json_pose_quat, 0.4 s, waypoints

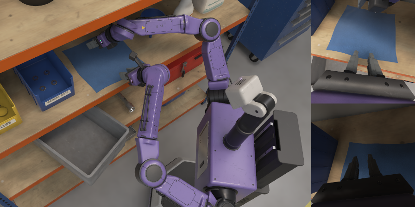R 643 -353 493, 66 -16 -73, -43 -88 -20, 28. L 483 -241 475, 58 -44 -69, -65 -76 -6, 29. Camera 406 487 1475, -5 -52 -85, -99 -11 13
{"right": {"position": [0.643, -0.353, 0.493], "rotation": [0.011, -0.899, 0.242, -0.365], "gripper": 0.028}, "left": {"position": [0.483, -0.241, 0.475], "rotation": [0.110, 0.858, -0.328, 0.380], "gripper": 0.029}}

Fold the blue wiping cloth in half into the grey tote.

{"right": {"position": [0.657, -0.408, 0.485], "rotation": [-0.094, -0.895, 0.231, -0.369]}, "left": {"position": [0.494, -0.247, 0.486], "rotation": [0.133, 0.867, -0.318, 0.360]}}
